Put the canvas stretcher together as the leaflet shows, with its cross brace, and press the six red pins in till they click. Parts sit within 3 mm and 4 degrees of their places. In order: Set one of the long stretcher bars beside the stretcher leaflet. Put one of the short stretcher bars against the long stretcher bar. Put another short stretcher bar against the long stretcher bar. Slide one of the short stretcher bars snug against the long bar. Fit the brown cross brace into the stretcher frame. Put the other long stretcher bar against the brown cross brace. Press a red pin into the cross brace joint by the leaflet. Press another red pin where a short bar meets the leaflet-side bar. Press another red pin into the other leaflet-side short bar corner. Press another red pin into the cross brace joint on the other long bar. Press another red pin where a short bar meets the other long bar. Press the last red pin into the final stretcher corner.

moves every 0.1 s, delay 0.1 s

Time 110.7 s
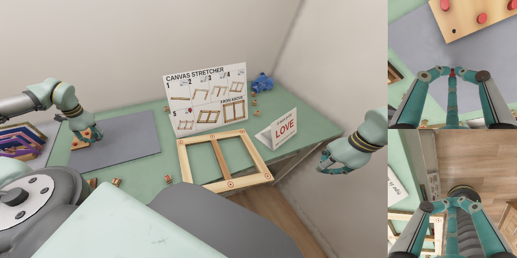C548 R614615306499600501479501402000t500494646i504503647m495503647e636548239 L392624349499600499455500589010t500513646i511494647m488493646e366549284 E527548

L586496494500485499500
L588498495500484499500
L589501495500484499500
L589502497500483500500
L589501499500483500500
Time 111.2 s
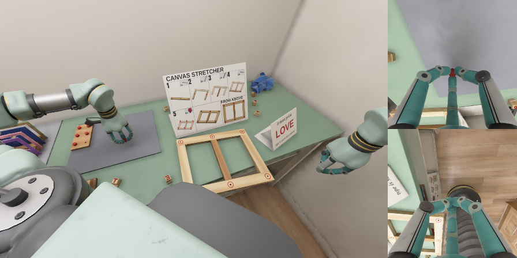C548 R614615306499600501479501402000t500494646i504503647m495503647e636548239 L426624347500600499437500578010t500513646i511494646m488493646e372551299 E527548

L588499500500483500500e549508567
L587497501500484499500i486507493e556505565
L587495503500484499500
L587495505500484499500
L588496508500483500500
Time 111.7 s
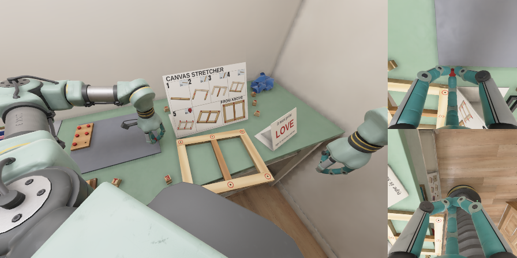C548 R614615306499600501479501402000t500494646i504503647m495503647e636548239 L460624348500600499422500562010t500513646i511494647m488493646e390554324 E527548

L588497510500483500500
L587499514500484500500
L584500516500484499500
L574500516501486499500
L563499514501488499500
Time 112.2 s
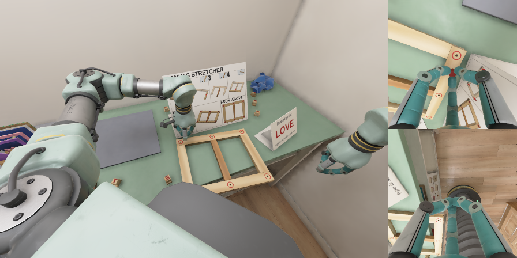C548 R614615306499600501479501402000t500494646i504503647m495503647e636548239 L493623353500600499410500543010t500513646i511494647m488493646e421558343 E527548

L552499513501490499500
L546499511500491499500
L542500510500492500500
L540500508500493500500
L536502507501494500500
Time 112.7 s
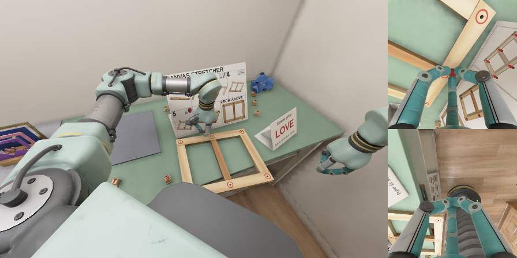C548 R614615306499600501479501402000t500494646i504503647m495503647e636548239 L514624358500600499405500531010t500513646i511494647m488493646e442560348 E527548

L530504506501495499500
L519504504501496499500
hold
hold
hold
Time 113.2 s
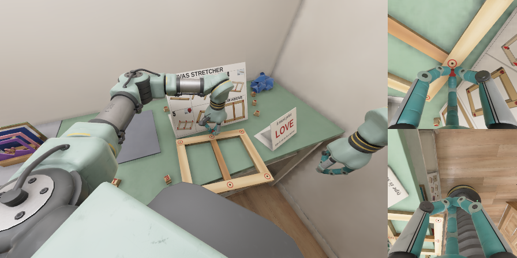C548 R614615306499600501479501402000t500494646i504503647m495503647e635547238 L523625360500600499403500525010t500513646i511494647m488493646e453561349 E527548

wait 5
L498499500
hold
hold
L499499499
hold
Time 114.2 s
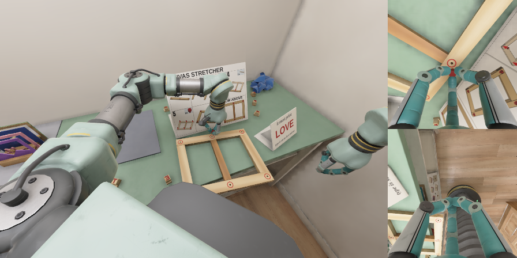C548 R614615306499600501479501402000t500494646i504503647m495503647e635548239 L523625361501600500403501525010t500513646i511494647m488493646e453561349 E527548

hold
L499499498
L498501497
L497502495
L497504495
L498505497
L499506498
L499506500
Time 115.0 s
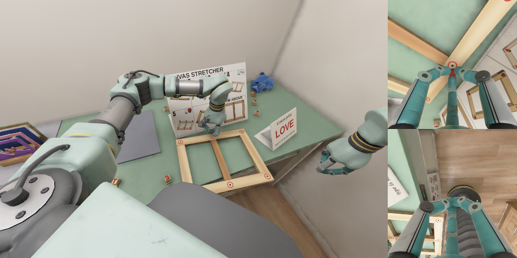C548 R614615306499600501479501402000t500494646i504503647m495503647e635548239 L523627360501600500403501525010t500513646i511494647m488493646e452562348 E527548

L500506499
L500506500
L501506499i487508492m514509491
L500506499
L500507499
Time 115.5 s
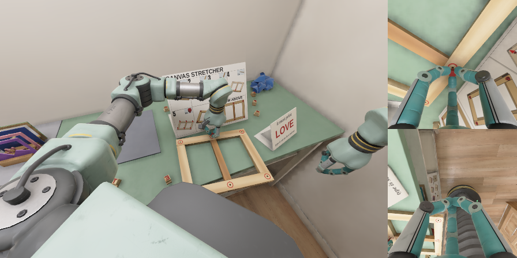C548 R614615306499600501479501402000t500494646i504503647m495503647e635548239 L523630360501600500403501525010t500513646i511494647m488493646e453564348 E527548

L499508499
L498510499
L498512499
L498514499499500501500
L498515499i486507492m513507493
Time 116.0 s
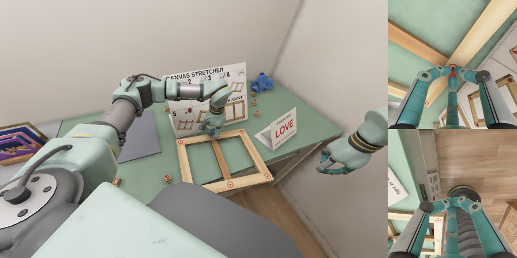C548 R614615306499600501479501402000t500494646i504503647m495503647e636548239 L523630360501600500403501525010t500513646i511495646m488494645e453565349 E527548

L498515499
L498513499
L498509499
L498502499
L499498498
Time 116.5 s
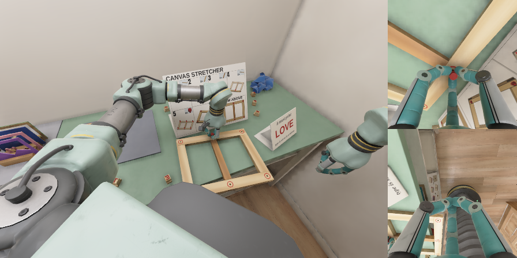C548 R614616306499600501479501402000t500494646i504503647m495503647e636548240 L523633360500600499403500525009t500514646i511496645m489493645e454566349 E527548

hold
hold
hold
Lt500492496i489504495m510507495
L499498499t500497499i496502499m503502499
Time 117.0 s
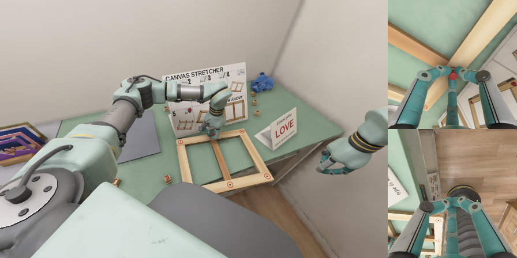C548 R614615306499600501479501402000t500494646i504503647m495503647e636548239 L523632360500600499403500525010t500514647i511496646m488493646e453566348 E527548

Lt500501500i501500500m499500500
Lt500502500i502499500m498499500
Lt500503499i503499499m498498499
Lt500504499i503498499m497498499
hold
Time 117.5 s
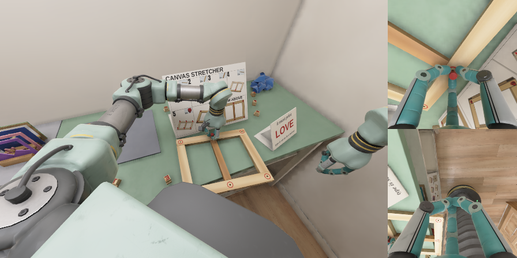C548 R614615306499600501479501402000t500494646i504503647m495503647e635547239 L523632359500600499403500525015t500516647i513495646m486492646e453566348 E527548

Lt500503500i503497500m498499500
L500498499i502497501m499500501
L500495500m499500501
L500490500i501498501
L499486500
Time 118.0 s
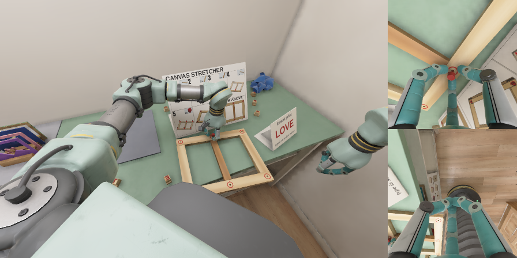C548 R614615306499600501479501402000t500494646i504503647m495503647e636548239 L523632359500600499403500525022t500520646i516491646m483490646e453566348 E527548

L499484500
L498487500
hold
L499496499
hold
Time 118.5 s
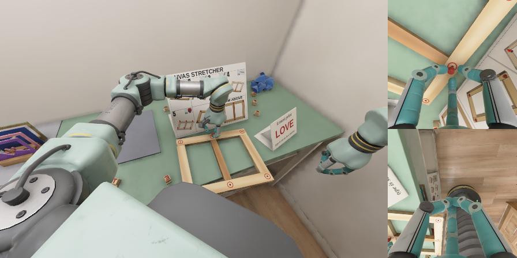C548 R614615306499600501479501402000t500494646i504503647m495503647e635548239 L523627360500600499403500525023t500520646i517491646m483490646e453563348 E527548

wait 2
Lt500497500i497502500m503502500
L501499498t500496500i496502500m504502500
L503499498t500496500
L504500497t500496500i496502500m504502500
L504501498t500496500i496502500m504502500
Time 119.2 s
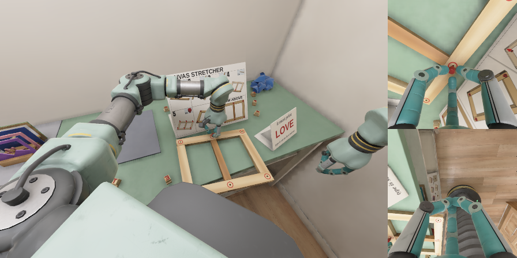C548 R614615306499600501479501402000t500494646i504503647m495503647e636548239 L523627360500600499403500525016t500517646i514492646m486492646e453563348 E527548

L502503498t500496500i496502500m504502500
L501505499t500496500i496502500m504502500
L499506499t500496500i496502500m504502500
L499507499t500501500i496502500m504502500
L499506499i496503500m504503500
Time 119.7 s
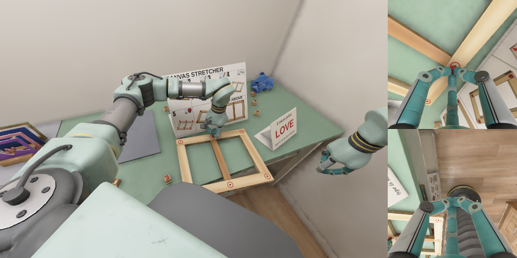C548 R614615306499600501479501402000t500494646i504503647m495503647e635548239 L525629359500600499403500525005t500511646i509495647m491495647e455564348 E527548

L499507499i496503500m504503500
L499508500t500494498i493504496m507504496
L498510501m507503495
L497511501500500500500
L496511501
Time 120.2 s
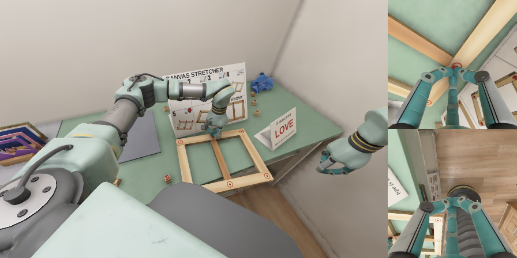C548 R614615306499600501479501402000t500494646i504503647m495503647e635548239 L525630360500600499403501525001t500511646i507497646m493497647e455565349 E527548

L496511501
hold
L497508501
L496506501
L496503500
L496501500
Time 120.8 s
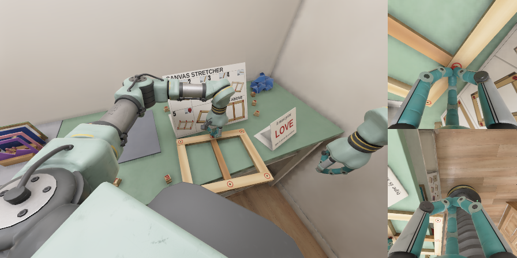C548 R614616306499600501479501402000t500494646i504503647m495503647e635548240 L525630360501600499403501525001t500510646i507496646m494496646e455565349 E527548

L497499500
L497497500
L498494499
L498493499
Lt500496498
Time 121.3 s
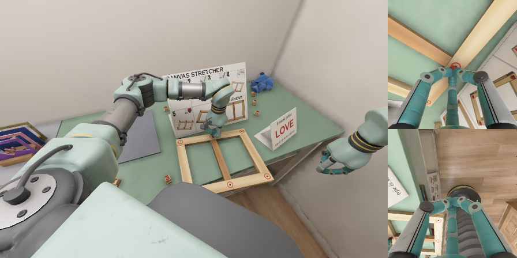C548 R614615306499600501479501402000t500494646i504503647m495503647e635548239 L525629359500600499403501525000t500509646i506497646m494497646e455564348 E527548

Lt500496498m507503496
Lt500498501i498501501m502501501
Lt500497501m503501501
hold
Lt500495497i493504496m507503496
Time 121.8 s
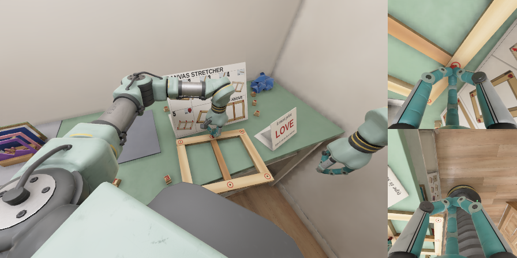C548 R614615306499600501479501402000t500494646i504503647m495503647e635548239 L525628359500600499403501525000t500509647i507496648m493496648e454563348 E527548

Lt500485491i480511486m519511486
L499499499t500476484i471517475m529517475
Lt500472481i466519468m534519468
L499495499500501500500t500476484i470517474m530517474
L499491500500502500500t500481488i475514480m525514480
L499489500500507500500t500484491i479512484m521512484
L498490499500513500500t500486493i481511487m519511487
L498493498500520500500t500488493i483510488m517510488
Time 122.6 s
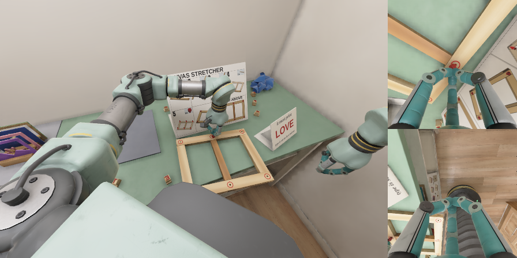C548 R614615306499600501479501402000t500494646i504503647m495503647e635548239 L525626359500600499404500527000t500506646i505497647m495497647e454562348 E527548

L497493498500524500500t500488493i484509489m516509489
L497495497500522500500t500489494i485509490m515509490
L498495497500519500500i485508491m515508491
Lt500490495i486508491m514508491
L499497499500507499500
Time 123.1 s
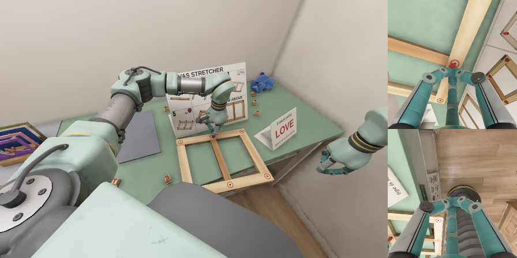C548 R614615306499600501479501402000t500494646i504503647m495503647e635548239 L524624358500600499415500552000t500507647i506497647m494497647e454559349 E527548

Li486508491m514508491
hold
L499499499500500500500t500490495
Li487508492
Lt500503499i502498500m498498500
L499499499
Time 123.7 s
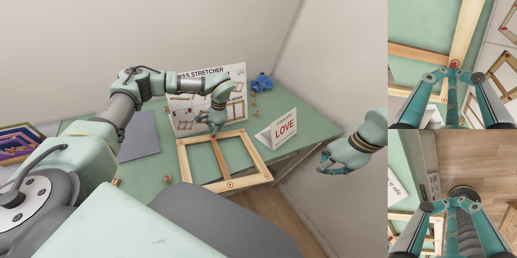C548 R614615306499600501479501402000t500494646i504503647m495503647e635548239 L524624358500600499418501557000t500507647i506497647m494497647e454559349 E527548

Li502498500m498498500
Lt500503500i503498500m497498500
Lt500504500
Li503499500m497499500
Lt500504500i503499500m497499500
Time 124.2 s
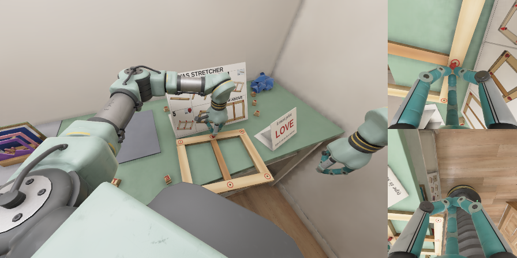C548 R614615306499600501479501402000t500494646i504503647m495503647e635548239 L524624358500600499418501557007t500513646i509494647m490494647e454559349 E527548

Lt500504500i503499500m497499500
Li503498500m498498500
Lt500504500m498498500
Lt500504500i502498500m498498500
Li503498500m497499500
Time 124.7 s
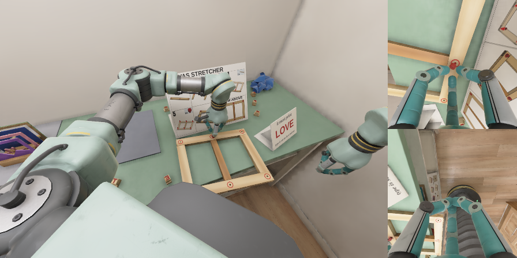C548 R614615306499600501479501402000t500494646i504503647m495503647e635548239 L524624358500600499418501557016t500518646i513492647m487492647e454559349 E527548

Lt500504500m497499500
Lt500504500i503499500m497499500
Lt500501501i503498500m496498500
L500499499502499503500t500505501i508496500m492495500
L500500499505499508500
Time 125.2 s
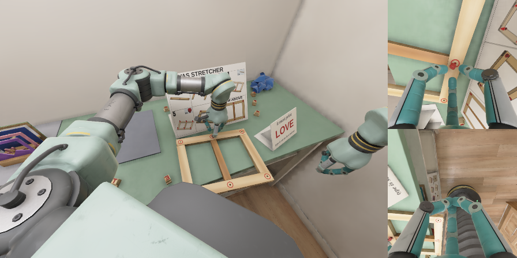C548 R614615306499600501479501402000t500494646i504503647m495503647e635548239 L524624358500600499418501557025t500523646i517490647m483491647e454559349 E527548

L501502498509498515500t500504500
L502503498513497522500
L503503498516496527500
L503503498519495530500
L502503499519495530500
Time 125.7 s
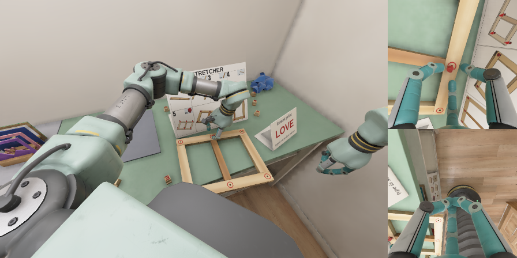C548 R614615306499600501479501402000t500494646i504503647m495503647e636548239 L524626358476596512419473552037t500527647i523487647m477487647e466554348 E527548

L501503499518496527500m500500499
L500503500515497522500
L500501499511498516500
L499501499507498510500
L499500499504499505500
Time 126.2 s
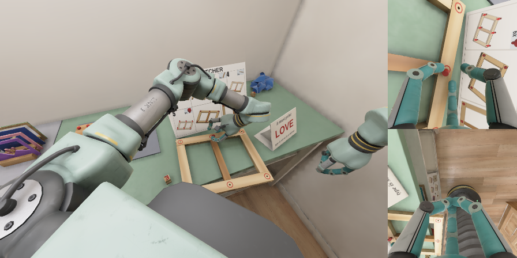C548 R614616306499600501479501402000t500494646i504503647m495503647e635548239 L524627359446579529431439539037t500527647i523487647m477487646e489550342 E527548

hold
hold
hold
L498502499
L498506499
L497509499
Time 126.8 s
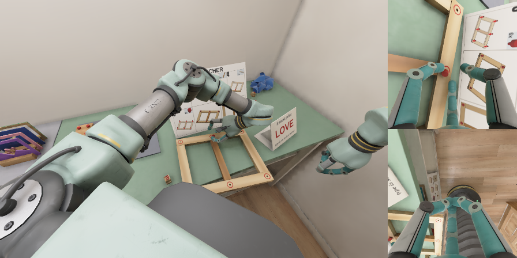C548 R614615306499600501479501402000t500494646i504503647m495503647e635547239 L524627359444577531433436537037t500527647i523487647m477487646e493550340 E527548

L497510499
L498507499
L498504500
hold
hold
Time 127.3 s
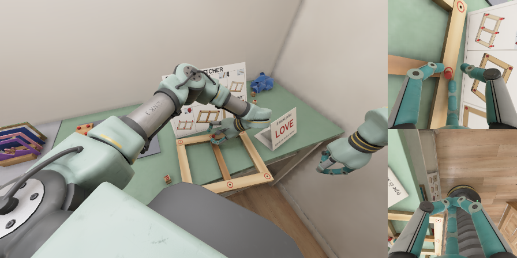C548 R614615306499600501479501402000t500494646i504503647m495503647e635548239 L524631359444577531433436537037t500527647i523487647m477487646e493553340 E527548

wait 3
Lt500501500i497501501m503502501
hold
Li496501501
Lt500501500i496501501m503502501
Lm503502501
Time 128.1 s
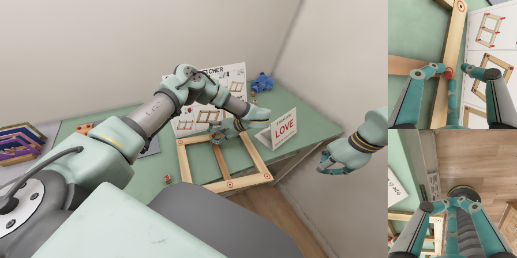C548 R614615306499600501479501402000t500494646i504503647m495503647e635548239 L524631359444577531433436537034t500528647i521488648m479488647e493553340 E527548

Li497501501m503502501
Li496502500m504502500
Li496502500m504502500
Li494504498m505503499
Li493505497m505503499
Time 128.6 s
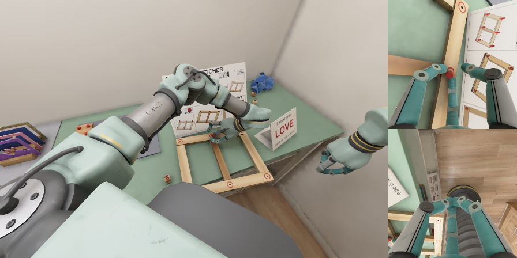C548 R614615306499600501479501402000t500494646i504503647m495503647e635548239 L524631359444577531433436537029t500528647i517490649m483491648e493553340 E527548

Li493504497m505503498
Li493504497m506503498
Li494503497
Li495503498m503501499
Li495503498
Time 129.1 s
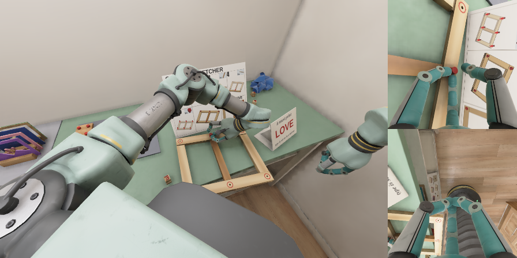C548 R614615306499600501479501402000t500494646i504503647m495503647e635548239 L524631359444577531433436537017t500528647i508495646m490495646e493553340 E527548

L499497499i497502499
L502491499
L503485498498500498500
L503484500495500492500i499500500
L500487502491500484500
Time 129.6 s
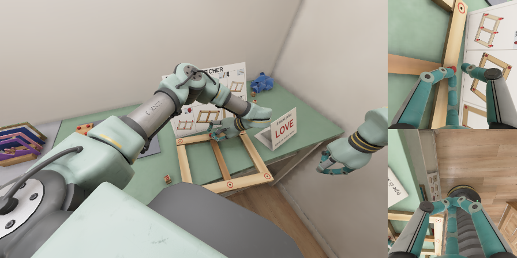C548 R614615306499600501479501402000t500494646i504503647m495503647e635548239 L524629359444577530432436537013t500528647i505498644m491495646e493552340 E527548

L496490504486500474500
L493491506482500468500
L492490507481499465500
L492490507482499466500
L493492506485499471500
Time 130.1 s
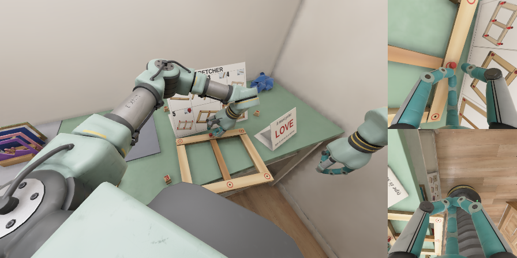C548 R614615306499600501479501402000t500494646i504503647m495503647e635547239 L525626360471595514417468546013t500528647i505498645m491495646e472553347 E527548

L494493504489500478500
L496495502493500487500
L498497501
hold
hold
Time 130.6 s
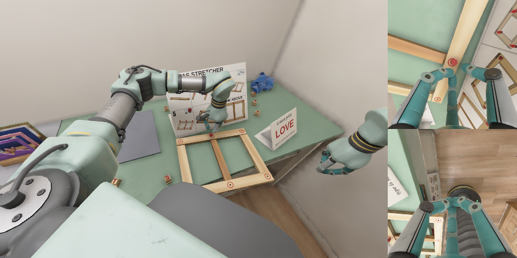C548 R614615306499600501479501402000t500494646i504503647m495503647e636548238 L524624361499600500412500548013t500528647i505498645m491495646e455558349 E527548

hold
L499499498500501499500t500497500i502498500m498498500
L499499496500506499500t500501500i520488502m485491501
L498500494500513500500t500509500i527484502m478487500
L498500492500524500500t500518500i531482502m473484501
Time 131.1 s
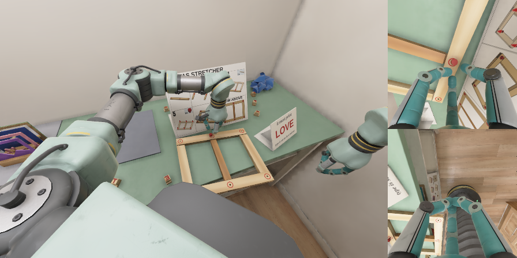C548 R614615306499600501479501402000t500494646i504503647m495503647e635548238 L524624361500600499414501551024t500528647i513493646m485491647e454559349 E527548

L497500490500532500500t500524500i529483501m473485500
L497500488500539500500t500522500i523487500m477487500
L496501486500541500500
L497501486500541500500
L497501487500539500500
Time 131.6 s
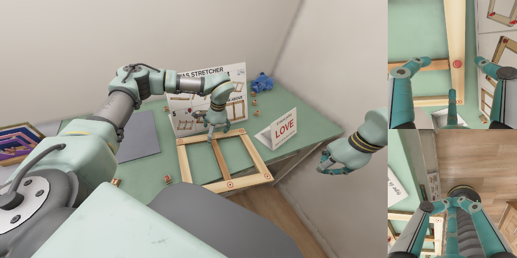C548 R614615306499600501479501402000t500494646i504503647m495503647e635548239 L523624357499600499445500583096t500556647i548472647m452472647e453557349 E527548

L497501490500532499500
L498504492500525500500
L498510496500515500500
L500515498500508500500
L500513499
